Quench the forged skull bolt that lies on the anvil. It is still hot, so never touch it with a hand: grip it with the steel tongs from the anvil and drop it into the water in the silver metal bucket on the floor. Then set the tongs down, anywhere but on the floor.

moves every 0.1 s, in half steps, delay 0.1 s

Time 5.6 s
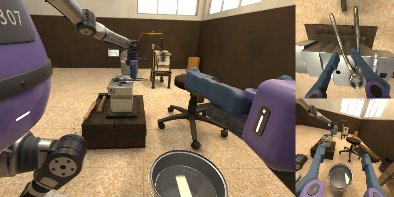C523 R532513297501507600600506498100e454522226 L478573513503600506537504407041e428491452

L485510495496490505500
L481510493496490505500
L481508493495488503500
L485508495497490502500
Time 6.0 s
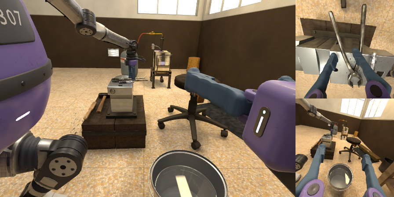C523 R532513297501507600600506498100e454522226 L475574511501600501544500410042e428491452

L488508496498494504476
hold
L497510499501500502460
L498510501503500501462
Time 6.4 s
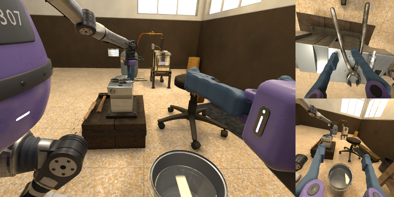C523 R532513298501507600600506498100e454522226 L473575511500600499547500412027e428491452

hold
L500502500500500500500
hold
hold
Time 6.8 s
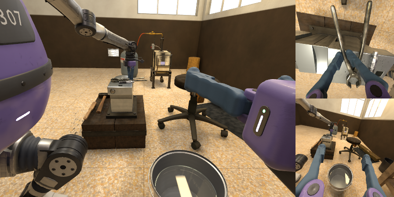C523 R532513298501507600600506498100e454522226 L473575511500600500547500412009e428491452

hold
hold
hold
hold
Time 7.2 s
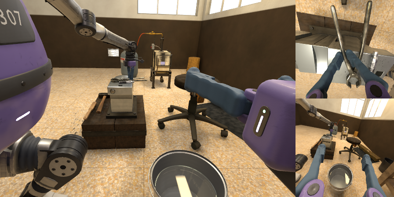C523 R532513297501507600600506498100e454522226 L473575511500600500547500412009e428491452

L500502500500500500514
L500502500500500500508
hold
hold
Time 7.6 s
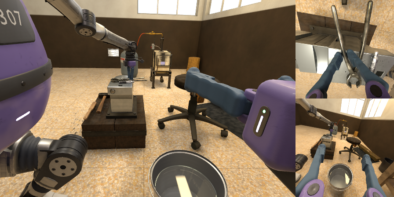C523 R532513297501507600600506498100e454522226 L473575511500600501547501412017e428491452

L501502497
L500500496
L494500494500496500500
L486500492500492500500
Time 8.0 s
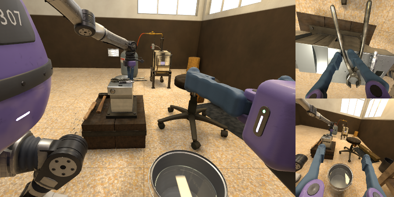C523 R532513298501507600600506498100e454522226 L473575511500600500547500412017e427491452

L482500490500492500523
L485498491500494500500
L490498495
hold
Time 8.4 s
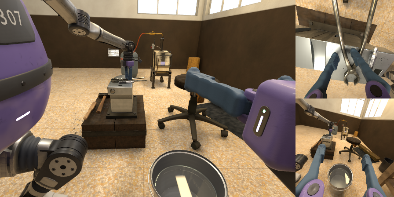C523 R532513297501507600600506498100e454522226 L470575509500600501552501414040e420491453

L500500500
L500500500500498500478
hold
hold
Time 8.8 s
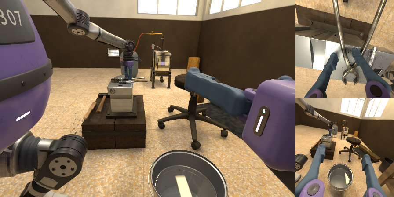C523 R532513298501507600600506498100e454522226 L470575509500600501553501415039e419491453

hold
hold
hold
L500502500
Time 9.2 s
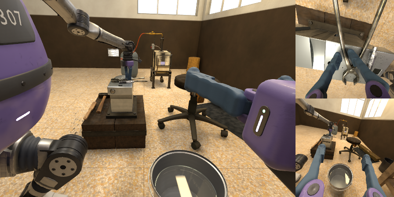C523 R532513298501507600600506498100e454522226 L470575509500600501553501415018e419491453

hold
L500504500
L500502500500500500482
L500502500
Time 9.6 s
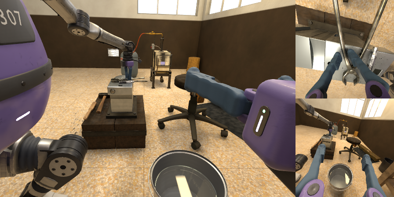C523 R532513298501507600600506498100e454522226 L470575509500600501553501415018e419491453

hold
hold
L500502500
hold
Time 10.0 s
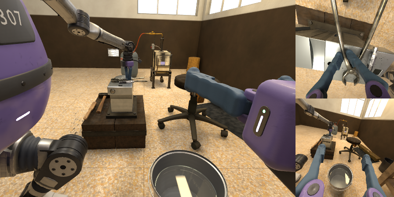C523 R532513298501507600600506498100e454522226 L470575509500600501552501415010e420491453

hold
hold
hold
hold
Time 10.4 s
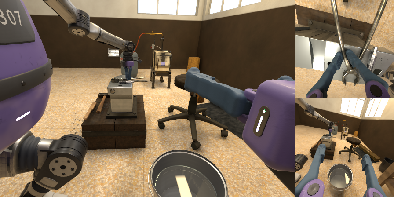C523 R532513297501507600600506498100e454522226 L470575509500600501552501415010e420491453

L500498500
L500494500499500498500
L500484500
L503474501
